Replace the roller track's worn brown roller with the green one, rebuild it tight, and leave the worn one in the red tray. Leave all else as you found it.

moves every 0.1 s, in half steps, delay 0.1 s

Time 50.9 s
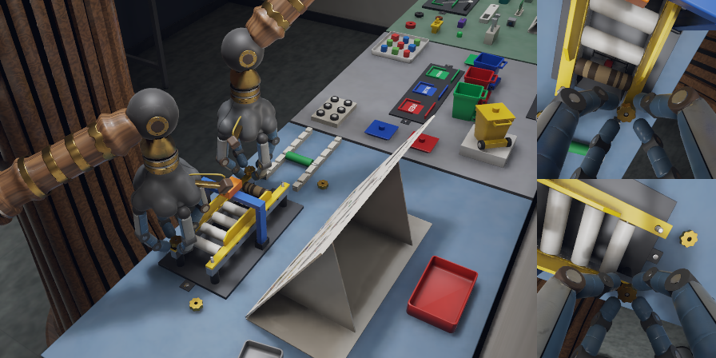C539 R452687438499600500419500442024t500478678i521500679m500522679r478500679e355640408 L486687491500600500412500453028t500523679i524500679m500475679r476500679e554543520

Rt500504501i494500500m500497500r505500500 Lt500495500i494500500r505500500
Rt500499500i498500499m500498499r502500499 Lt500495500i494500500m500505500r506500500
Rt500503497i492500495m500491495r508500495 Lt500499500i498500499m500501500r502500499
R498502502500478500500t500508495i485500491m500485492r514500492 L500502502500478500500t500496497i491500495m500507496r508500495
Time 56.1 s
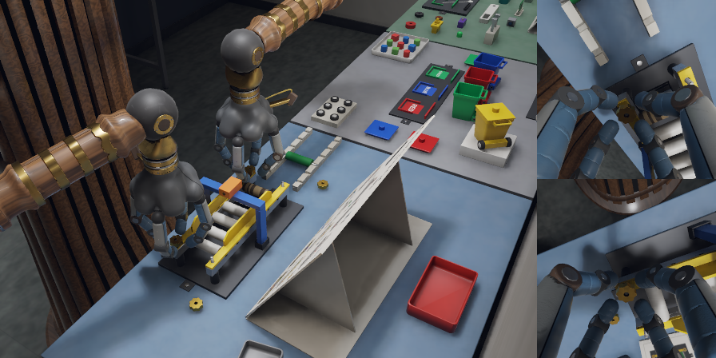C539 R451686438500600501594501465037t500472679i528500679m500528679r472500678e362629387 L486686491501600500588499452037t500528679i528500679m500472678r474503678e548589570

R498500502498606500500 L496500503500608502500
R498500500496608501500 L498500502500608502500
R498500500496608501500e483546593 L500500502500608502500e527410421
R498500502498608500500 L500498500500608502500
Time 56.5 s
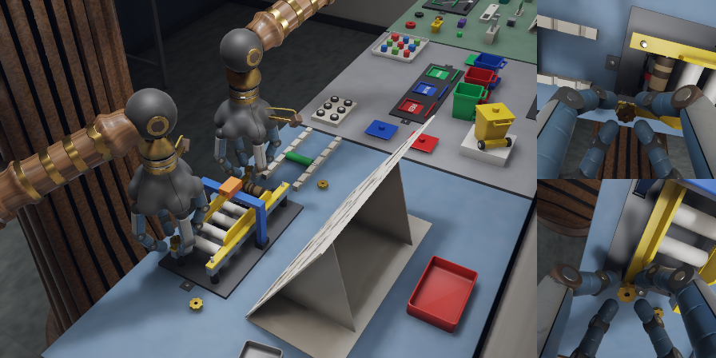C539 R451686437500600500536500407037t500472679i528500679m500528679r472500678e355640408 L486687492500600500523500403037t500528679i528500679m500472678r472500678e556570552

R498498502500604500500t500504500i495500500m500495500r504500500 L498498502500604502500t500495500i495500500m500504500r504500500
R498498502498598500500 L498498502500598502500
R498500502498582500500t500504500i495500500m500495500 L500498500498582500500t500496500i495500500m500504500r505500500
R498502502498544500500t500504500i495500500m500495500r504500500e503504510 L500500500498544500500t500495500i495500500m500504500r505500500
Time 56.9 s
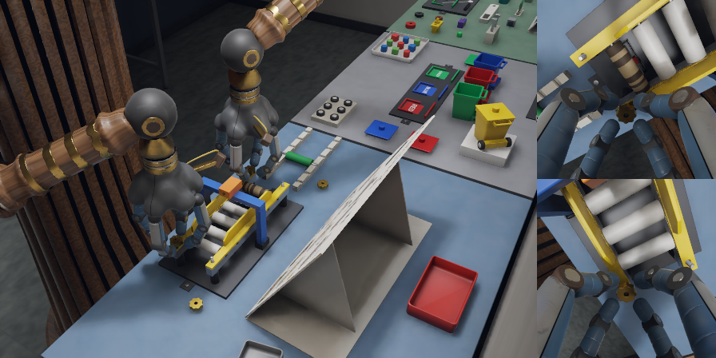C539 R451686438500600500460500408030t500475679i524500679m500525679r475500678e353645422 L486686491500600500448500415030t500524679i524500679m500475679r475500679e557553534

R500502502500512500500t500504500i495500500m500495500r504500500 L498502502500512502500i495500500m500504500r505500500
R500500502t500504501i494500500m500495500r504500501 Lt500495500i495500500m500504500r505500500
Rt500504500i499500499m500494499r504500500 Lt500498500i499500500m500505500r505500500
Rt500499500m500499499r505500500 Lt500498499i496500498m500502499r503500499
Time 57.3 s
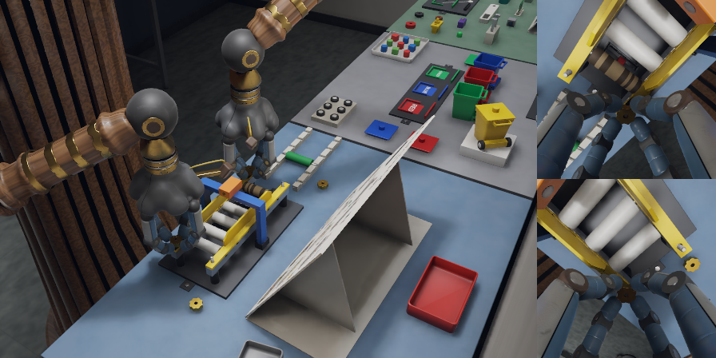C539 R452687438500600500449500414022t500480679i520500680m500521680r478500679e353645421 L486687491499600500438499422022t500520679i521500680m500478679r479500679e557552532

Rt500501499i497500498m500497498r502500499 Lt500494496i489500494m500509495r509500494
R498500500500486500500t500506497i489500496m500490495r507500496 L500500502500486498500t500489494i483500491m500514492r515500491e503516520
R498500500500444500500t500510495i484500493m500485493r512500493 L500500502500444500500t500492495i486500492m500511493r512500493
R498500502498406500500t500510495 L498498502500406500500i487500493m500511494
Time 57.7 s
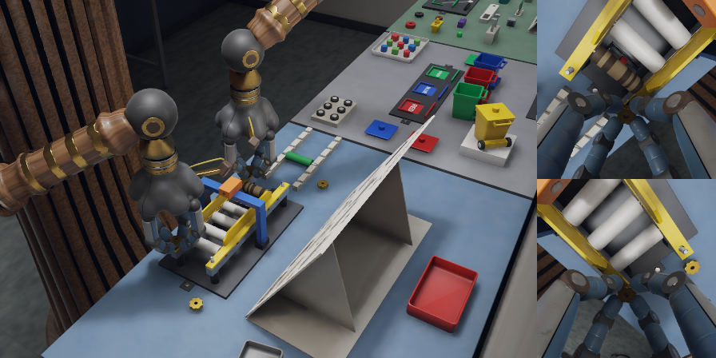C539 R452687438500600500476500403019t500480679i519500679m499519679r480499679e353644417 L486687491499600500463500407020t500519678i519500679m500480678r481500678e557556538

R498500502498392500500t500511495i484499492m501485492r514501493 L498498502502394500500t500491495i485500492m500513493r514500492
R498500500500392500500t500512495i483499491m501483491r515501492 L498498502502392500500t500489494i484500491m501514492r516500491e487586591
R496500501502392500500t500512494i481499490m502481490r517501491 L498498502500390498500i483500490m501515492r517500490
R498500500502392500500t500513493m502481489r517501490 L498498502500392498500
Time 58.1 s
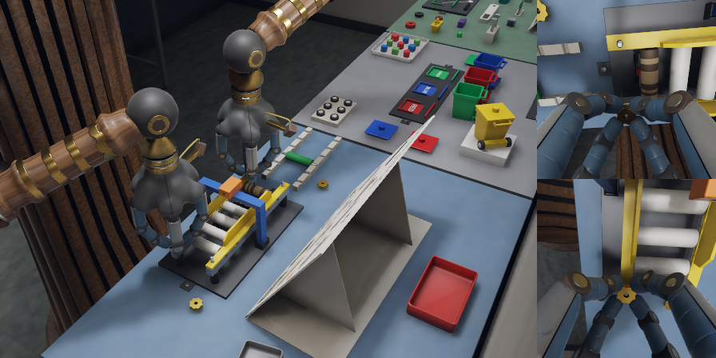C539 R452687438500600500556500417018t500481679i519505679m499519679r481499679e358635397 L486687491499600500544500410019t500519678i519500678m500480678r481500678e554575558

R498500500500392500500i481495489e539444408 L498498502500392498500e459592581
R498500500500390502500i481490490 L498498500500392498500i483500491
R496500503500390502500i482485490r517503491 L496498503500392500500
R496498503502392500500i484482491m500483490r516503491 L496498501500392500500e436590564
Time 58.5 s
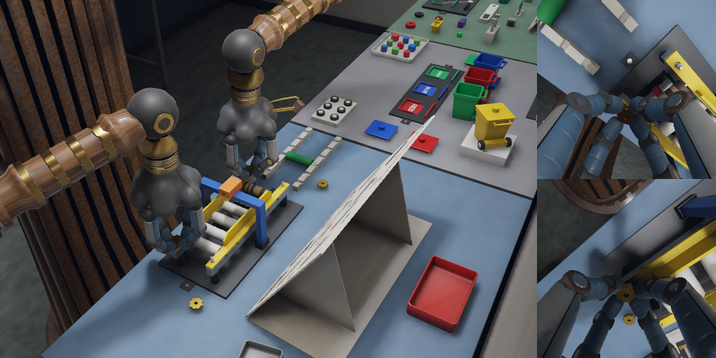C539 R452687437500600499599500486018t500480679i517509678m501518678r481500678e369621376 L486687491499600500596501473019t500519678i519500678m500480678r481500678e544595576

R496498503502392500500 L496498501502392498500
R496498503502392502500i484482490m498484491e569418432 L496498501502392498500e420588548
R496498503500392502500 L496498503500394500500
R496500501500392500500 L496498503500394500500e408582537
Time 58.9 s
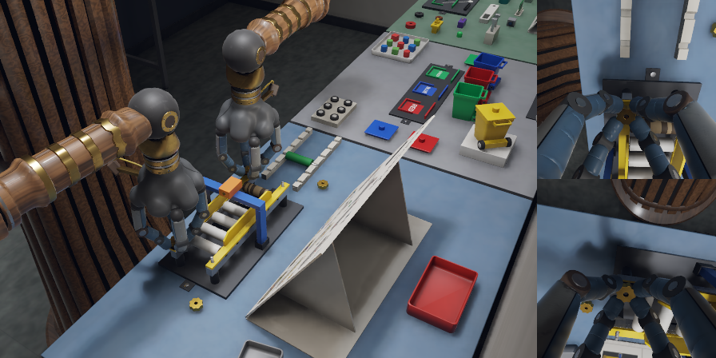C539 R452687438500600499577501564018t500480680i518507678m502517678r482500678e384603361 L486687492499600500585501553019t500519678i519500679m500480678r481500678e526614588

R494498501502392500500i483484490m497485492r516503491 L496498501502392498500
R494498501502392500500 L496498501502392498500e400576518
R496500499502392502500 L498498500502392498500
R496498499500392502500 L498498500500392498500e398562504
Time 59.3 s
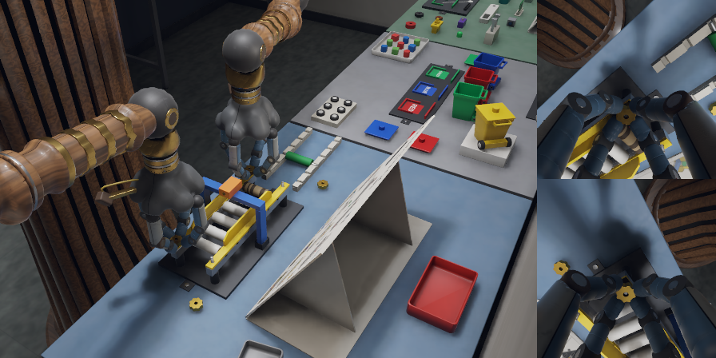C539 R452687438500600500514500599018t500480680i518507678m502517678r482501678e404583352 L486687492499600500527500596019t500519678i519500679m500480678r481500678e504631593

R496498499500392500500 L496498501500392500500
R498498498502392500500t500515491m495486492 L498498500502392500500e402550492
R498498498502392502500 L498498500502394498500
R498498498500392500500 L498498500502394498500e417536484
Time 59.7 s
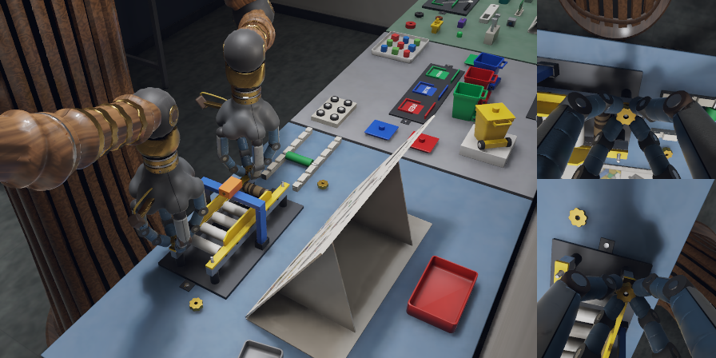C539 R451687438500600500435500576018t500480679i518507678m502517678r482501678e425563353 L486687492499600500447500585019t500519678i519500679m500480678r481500678e483641593

R498498498500392500500r515502492 L498498500500392500500
R500498498500394500500t500510495i488493494m497491495r510501495 L498498500500394500500t500493496i488500494m500510495r511500494e430526480
R500498500500400500500t500503499i497498499m499498499r502500499e581426541 L498498500502400500500t500498499i497500499m500502499r503500499
R500498500500414502500t500499500i501500500m500501500r499500500e542462524 L498498500502414498500t500501500i501500500m500499500r499500500
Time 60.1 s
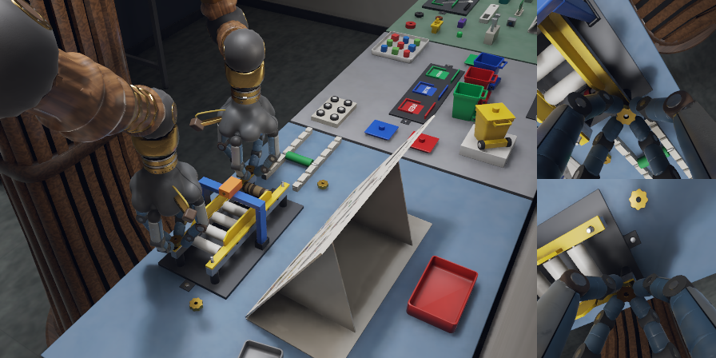C539 R451686438500600500400500498020t500479679i519509679m502519679r481501678e444547361 L486687492499600500401499511021t500520678i520500679m500480678r480500679e467647589

R500498500500484502500t500498500i502499500m500501500r499500500 L498498500500484498500t500501500i502500500m500499500r499500500
R500498500500564500500t500498500i502498500m500501500r498500500e428556460 L498498500500564500500t500502499i502500499m500498499r498500499e533496503
R498500500500602498500t500497499i502498499m500501499r498500499 L498498500500602500500t500502499i502500499m500498499r498500499
R498500500500610498500t500494500i508497500m498507499r493500500 L498498500500610500500t500506500i507500500m500494500r494500500e564482511
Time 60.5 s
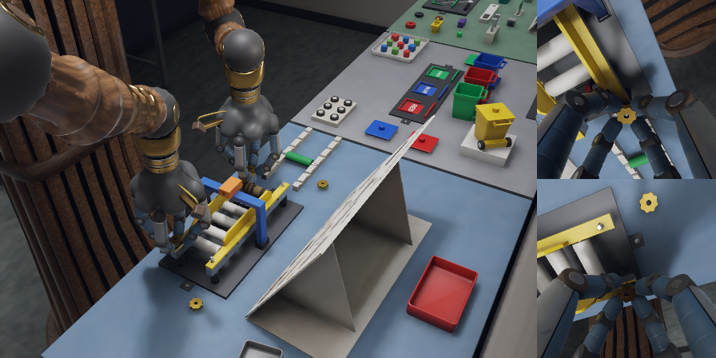C539 R451686438499600500405500532025t500477679i521507679m503521679r478501679e433556355 L486686491500600500411500545025t500522678i522500678m500478677r478500678e472646590

R498500500500610500500t500495500i507495500m497509499r492499500 L498498500500610500500t500506501m500494501r493500500
R498500502500610500500i506495501r494499501 L498500502498608500500r495500501e578470511
R498500502498608498500i502496501m499503501 L500500502498608500500
R498500502498606498500i501498500 L500500502498608500500e592456505
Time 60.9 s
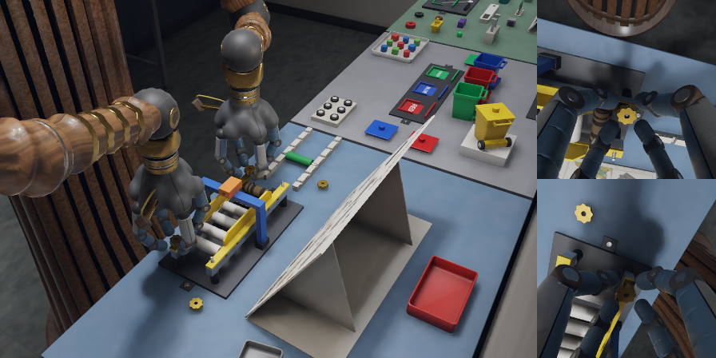C539 R451686437499600500462500592038t500472679i528502679m500529678r472500679e411576351 L486686491500600500475500597036t500528679i528500679m500472678r472500679e490639593

R498500502500608500500i501498500 L498500502500608502500
R498500502500608500500m500499500 L498500502500606502500e598442494
R500500502498608498500 L500498502498606500500
R498500502498608500500 L498498502498608502500e599430484
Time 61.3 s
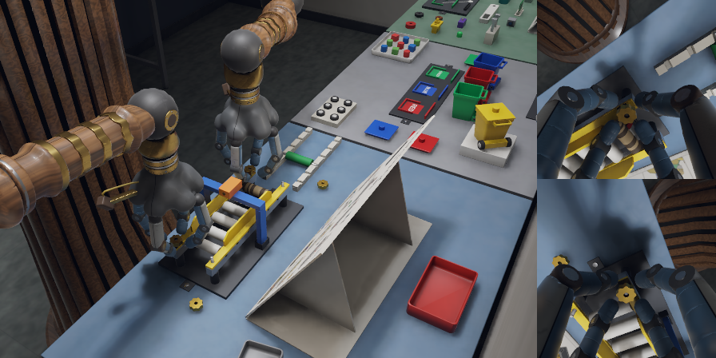C539 R452686438500600501553500585037t500472679i529500679m501528679r471500679e390596356 L486686491500600500563500577035t500528679i528500679m498473678r471500679e512626591

R498500502498606500500 L496502503500608502500m504497502
R500500500498606500500 L498500502500608500500m501499501
R500502500498608500500 L498498502498608502500e585416462
R498500502498608500500 L500498502498608502500
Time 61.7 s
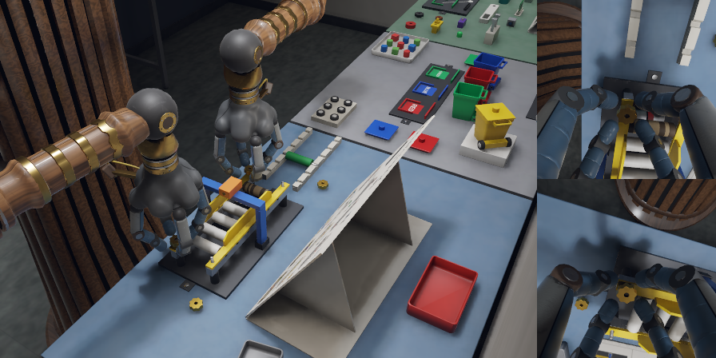C539 R452686437500600501596500528036t500472679i529500679m500528679r471500679e373615369 L486686491500600500599500515037t500528679i528500679m500471679r471500679e533608583

R497500505498608500500e444580587 L500498502498606502500
R498500502498608500500 L498498502500606502500
R498500502498606500500 L498498502500608500500e557412435
R498498502498606500500 L496500503500608502500
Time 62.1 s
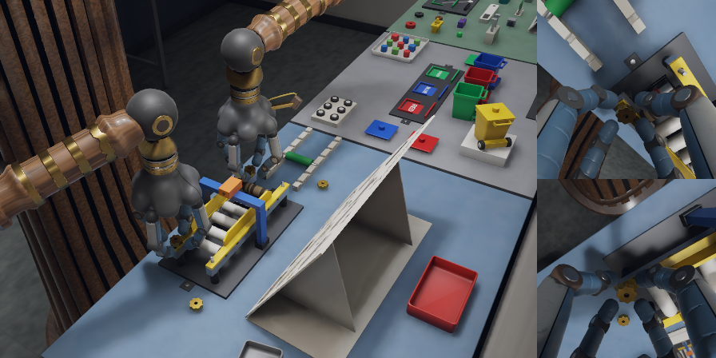C539 R452686438500600501585501448036t500472679i528499679m500528679r471500679e360631389 L486686491500600500577500436037t500528679i528500679m500472679r473502678e548588569

R498500502496608501500i500501500e472556599 L498502502500608502500r498498501
R500502502496608501500i502503501 L500500502500608502500
R498500502498608500500 L500498502498606502500e523414422
R498498502500606500500t500503500i498500500m500498500r502500500 L500498502498606502500t500498500i498500500m500503500r503500500
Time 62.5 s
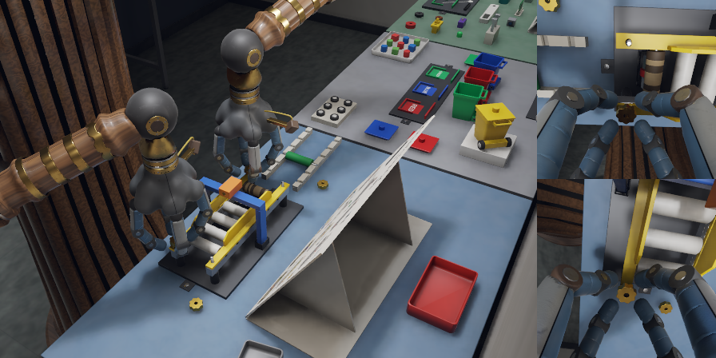C539 R451687438500600500518500402036t500472679i528500679m500528679r471500679e354641409 L486686491500600500504500400037t500528679i528500679m500472679r471500679e556569551

R498498502498602500500t500506500i495500500m500495500r505500500 L498498502500602500500t500495500i495500500m500505500r506500500
R498500500498596500500i495500500r505500500 L498500500500596500500i495500500m500506500e500428415
R498500500500568500500t500506500i495500500m500494500r505500500 L498500500500568502500t500495500i495500500m500506500r506500500
R498500502500528500500t500506500i495500500m500494500r506500500 L500498502500528502500t500495500i494500500m500506500r506500500
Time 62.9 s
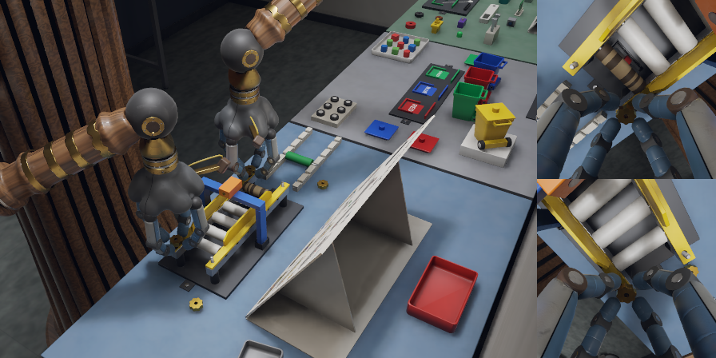C539 R451686438500600501450501414024t500479679i523500679m500522679r477500679e353646422 L486687491500600500438500421025t500522679i523500679m500478680r478500679e557554534

Rt500506500i495500500m500494500r506500500 L500498502500506500500t500495500i495500500m500506500r506500500
R498500502498500500500t500500499i494500500m500494500r506500500 Lt500499500i494500500m500501499r501500499
R498500500t500502499i498500499m500497499r502500499 Lt500496498i494500497m500507496r507500496
Rt500508496i492500495m500490494r508500495 L498500500500498500500t500492495i488500493m500513493r513500493
